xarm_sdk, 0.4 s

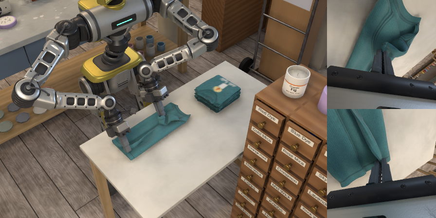R 403 -222 30, 51 2 -86, 86 2 51, 4. L 345 -3 42, 46 1 -89, 82 37 44, 2. Base. Camera 1236 -658 1139, -58 43 -70, 62 79 -2
right.set_servo_cartesian([402.8, -222.3, 30.0, 149.6, -0.2, 91.6])
right.set_gripper_position(30)
left.set_servo_cartesian([344.7, -3.2, 42.0, 153.7, 9.1, 109.6])
left.set_gripper_position(19)
base.move(0.0, 0.0, 0.0)

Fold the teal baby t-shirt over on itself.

right.set_servo_cartesian([402.6, -222.3, 26.9, 148.5, 0.0, 91.6])
right.set_gripper_position(45)
left.set_servo_cartesian([345.6, -2.4, 34.3, 153.0, 10.1, 110.6])
left.set_gripper_position(0)
